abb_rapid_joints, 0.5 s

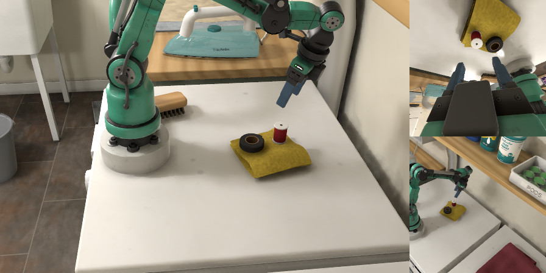R joints 8 23 113 9 105 33, 314 -18 989, -24 19 -95, -65 -76 1, 52. Camera 59 -775 1428, 9 82 -57, 99 -11 1
MoveAbsJ [8.2,22.6,113.4,9.0,105.2,33.4], vmax, fine, tool0;
g_MoveTo 51.7;

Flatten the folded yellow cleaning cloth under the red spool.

MoveAbsJ [-0.7,19.1,118.1,-0.1,101.3,22.5], vmax, fine, tool0;
g_MoveTo 31.7;
